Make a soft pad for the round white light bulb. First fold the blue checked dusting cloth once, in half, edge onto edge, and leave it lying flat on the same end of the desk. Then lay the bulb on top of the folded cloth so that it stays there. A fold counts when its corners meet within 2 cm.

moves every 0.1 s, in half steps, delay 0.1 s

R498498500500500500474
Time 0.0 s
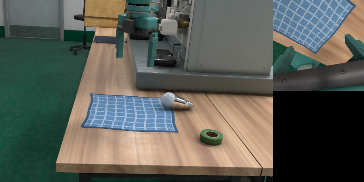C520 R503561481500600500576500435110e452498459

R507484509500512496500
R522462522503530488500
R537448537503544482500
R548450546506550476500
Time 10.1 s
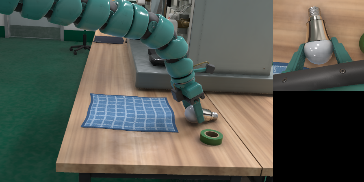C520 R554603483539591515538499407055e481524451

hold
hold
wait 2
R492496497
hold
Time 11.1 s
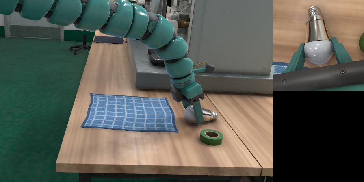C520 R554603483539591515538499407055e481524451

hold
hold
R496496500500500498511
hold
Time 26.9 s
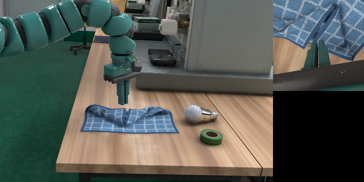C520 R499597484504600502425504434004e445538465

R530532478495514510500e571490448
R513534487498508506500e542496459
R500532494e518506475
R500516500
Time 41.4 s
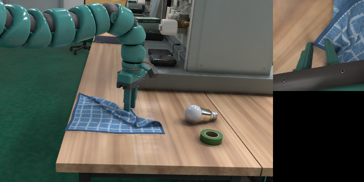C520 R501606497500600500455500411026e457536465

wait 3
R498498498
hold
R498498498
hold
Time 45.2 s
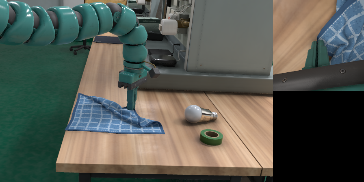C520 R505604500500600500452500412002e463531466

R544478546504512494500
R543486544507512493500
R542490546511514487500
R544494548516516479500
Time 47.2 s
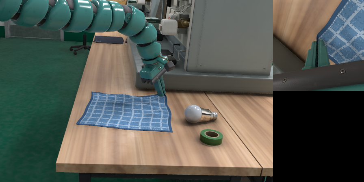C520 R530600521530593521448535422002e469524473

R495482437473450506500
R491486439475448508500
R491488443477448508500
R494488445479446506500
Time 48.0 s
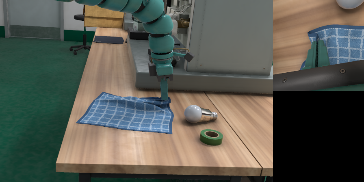C520 R530596498513599507517505402002e479510463

R495500443489446507500
R494502447489448507500
R494506449491452507500
R494510455494458505500
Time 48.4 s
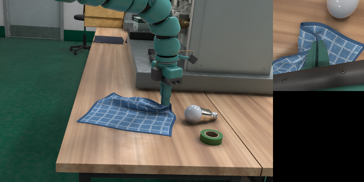C520 R529596486506600503552499415002e482510456

R495512461496466504500
R496508472498476504500
R497502484498488502500
hold
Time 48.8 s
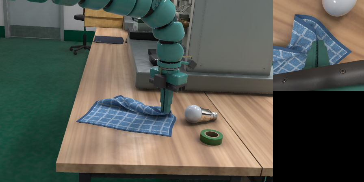C520 R529599479502600501570499428002e483512453

hold
hold
R496498500
hold
R497498490500502500500
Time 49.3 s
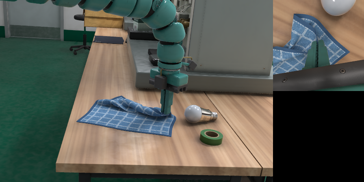C520 R529599478502600501570499428002e483512453

R496500476500508502500
R493502463502512502500
R491504459502512502500
R494502455500514502500
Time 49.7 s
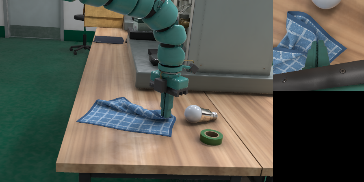C520 R529600472501600501565500424002e484508448

R494506457500514502500
R493508461500514502500
R493510465500512502500
R498506472498510500500
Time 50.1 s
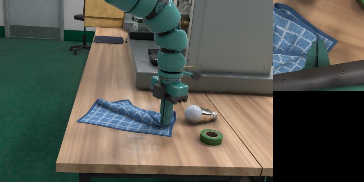C520 R528602463500600501557501418002e486505444

R498504476498508500500
R495502486
R495500494500502500500
hold
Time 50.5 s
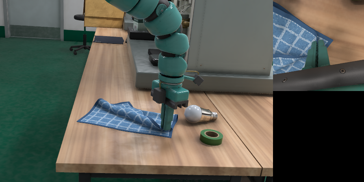C520 R528604460500600500553500415002e487505442

hold
R498500498
R497504494
R497506492
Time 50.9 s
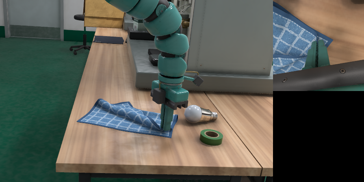C520 R528604459500600500553500415002e487505442

R497504494500500500513
R501500492
R505498486500500500528
R507496485
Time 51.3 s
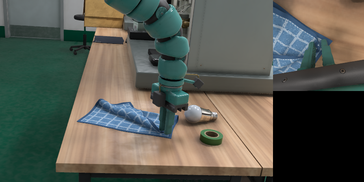C520 R529605457500600500553500415030e487506440

R507498485
R503496490
R500494496
R500486498500500498500
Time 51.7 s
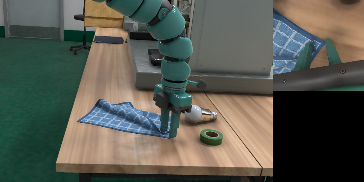C520 R530605455500600500553500415030e488507439

R500480496500500496500
R500472494500500496500
R500470496500500496500
R500470498502500496500
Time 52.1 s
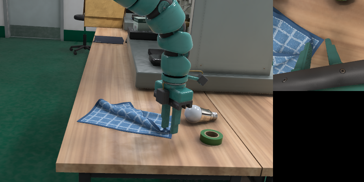C520 R530600454502600501553499415030e488500439

R498474496500500496500
R498482498
hold
R498498500
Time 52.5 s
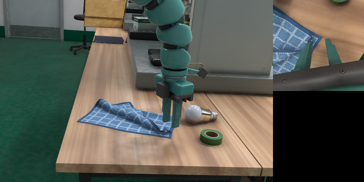C520 R531597454504600501553499415030e487496439

hold
hold
R481492533502518498497e489494517
R464488567504536496500e473492536
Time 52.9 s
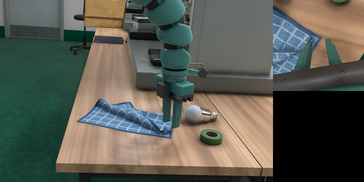C520 R530597456505600501549499413030e487495440

R450484594506548497500e458498543
R445486604508556497500e453510540
R441490611508560499500e451522538
R438492613510560501500e457534535
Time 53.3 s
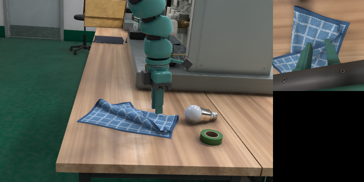C520 R519594477508600502513501401027e476495451

R443494612510558503500e466534541
R445496608508554505500e473518558
R448502600506538504500e479524562
R452504590502522504500e480536552
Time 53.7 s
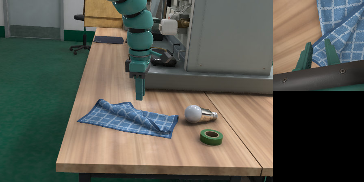C520 R507594499507600504476506403027e469500462

R460508573500510504500
R467512557500504504500
R483504533500502502500
R491500511
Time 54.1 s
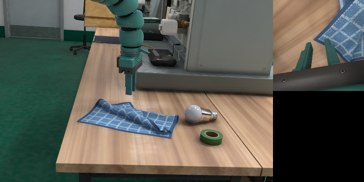C520 R501596511504600503471504404027e467506471

hold
hold
hold
R498512502500500502500
R498526502498502504500
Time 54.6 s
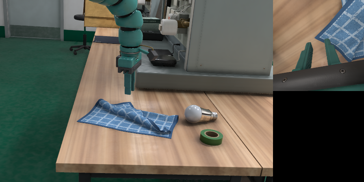C520 R501596511504600503471505404027e467506471

R496534502496502506500
R498530502496502504500
R498526502498502502500
R496522500498502502500
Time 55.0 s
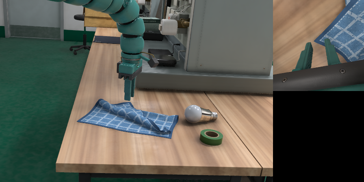C520 R501603512501600501469501405027e467514474

R498512498
hold
hold
hold
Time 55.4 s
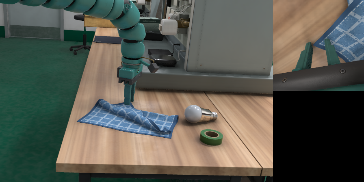C520 R501606512500600500468500405027e467516474

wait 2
R498500500
R498502500500500500494
R496502498
R494502496500500500489
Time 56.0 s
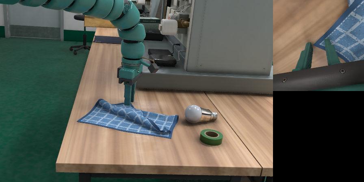C520 R501607512500600500468500405021e467517475

R494502496
R495502494500500500494
R495502494
R495504494500500500497
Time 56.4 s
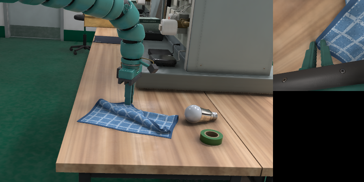C520 R500607511500600500469500405010e467516474

R495504492
R495502492500500500495
R495502494
R495504494
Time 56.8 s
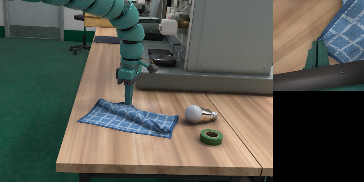C520 R500607510500600500469500405001e468515473

hold
hold
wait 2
R498498500
Re498518496
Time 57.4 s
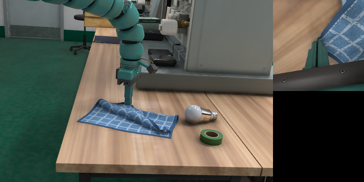C520 R500606509500600500469500405001e468514472

Re493530491
R496498500e491534491
Re489536493
Re488536497
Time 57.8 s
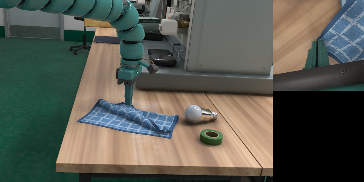C520 R500606509500600500469500405001e466520471

Re488534499
Re488536503
R496500500e485534507
Re487530509
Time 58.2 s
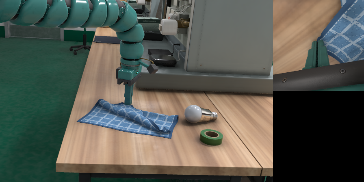C520 R500606509500600500468500405001e463527471

Re487526509
R498498498e489524509
R498498498500500500500e491522509
R496500500e493520511
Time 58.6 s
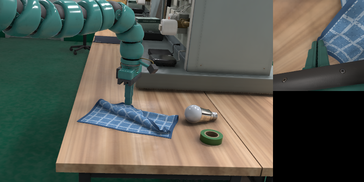C520 R500606509500600500468500405001e459533472

R498496500e491514507
R492482495e490502499
R485466485e483492489
R476462476502508496500e461502487
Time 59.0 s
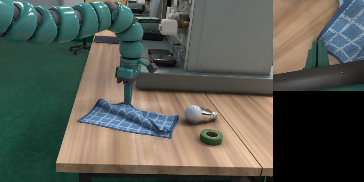C520 R499603508500600500468500405001e456534472

R470466469505516492500e437512491
R467468465507522491500e420512499
R463472461507528491500e410514515
R460478455507532493500e412512521
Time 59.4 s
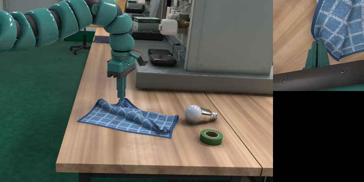C520 R492596501506600506455508411001e439537473

R454486446504536496500
R449494442502540500500
R446502443500540504500
R448508446497538508500
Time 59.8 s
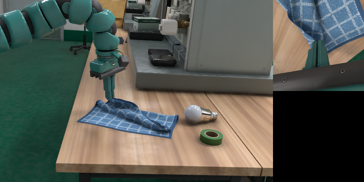C520 R483595489509599507432511427001e423540476

R454516450495534510500
R460520455493530509500
R467518465491522509500
R476514474493516509500
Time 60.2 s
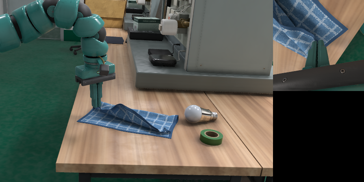C520 R474599479503600503418504443001e418543475

R485508487496508506500
hold
R498498500
hold
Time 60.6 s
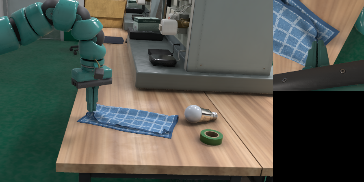C520 R473601477501600501416501446001e418544475

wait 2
R494502496
R491506491
R487510487
R487512487
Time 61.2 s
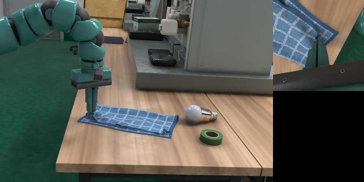C520 R472602476501600501416501446001e417545474

R487512487498500502500
R487510489
R489508489
R491506491500500500514
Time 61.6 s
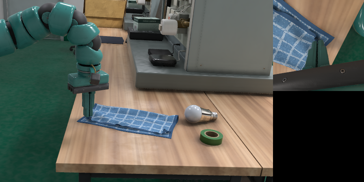C520 R470604474500600500416500446001e415547473

R489502491
R485500491500502500529
R483498491
R483498491e486496501
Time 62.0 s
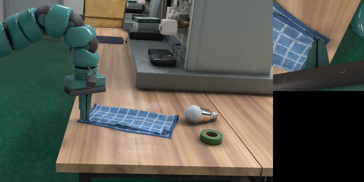C520 R467605472500600500416500446013e413547473

R483498491e486492503
R481496488e486498501
R479492488e484502501
R479488488e484496503
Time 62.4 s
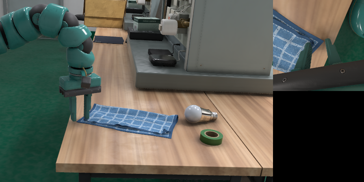C520 R464605469500600500416500446030e410547473

R483480491500500496500e483486507
R490472497502498494500
R494470500505498492500
R498474498505500492500
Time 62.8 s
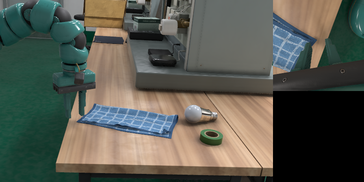C520 R462600468503600502416504446030e406544475

R498484500
hold
hold
hold
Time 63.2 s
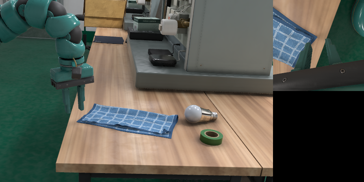C520 R462598468505600504416507446030e405543475

R498496500500500500477
hold
R498498500
hold
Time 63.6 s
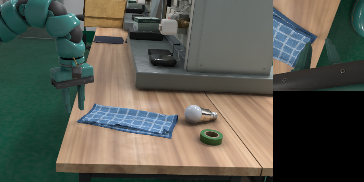C520 R462597468505600504416507446012e405543475

hold
hold
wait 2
R520498498498482498500
R545496496496462498500
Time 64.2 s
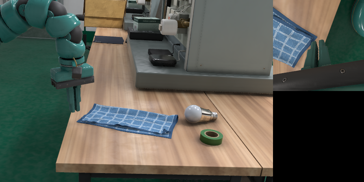C520 R463597468506600503419507442005e407543475

R563496493496446498500
R571494492496438496500
R575496490496434496500
R575496490496434496500
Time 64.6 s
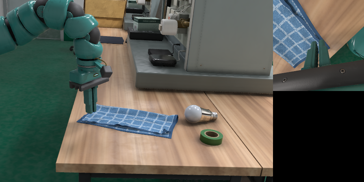C520 R478597466506600502450505414005e421544471

R575496492496434496500
R575494492496436496500e569488468
R571496492496436496500e563484469
R567496492496434496500e559480465
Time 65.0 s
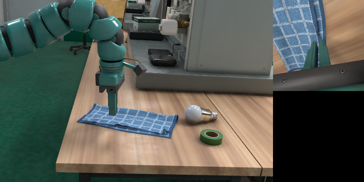C520 R494597465507600501495502400005e435542465

R567496492496434496500
R571494494496436496500
R571498494496452498500
R571500492498468502500
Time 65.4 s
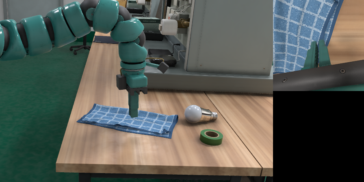C520 R509597464507600500537497407005e450539456

R569502492498476502500
R561502493498484502500
R553504494500492504500
R545504494500496504500
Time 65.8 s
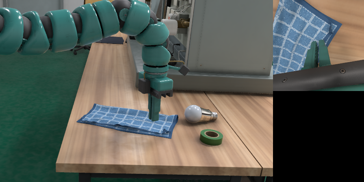C520 R522599463504600498549496413005e468531443

R528500496
R508496501502500500500
R500496502
hold
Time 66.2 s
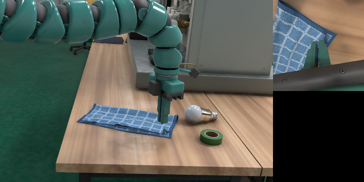C520 R526599462502600498549497413005e474528441

hold
R496506506500500500500
R493514507500500502500
R493520507
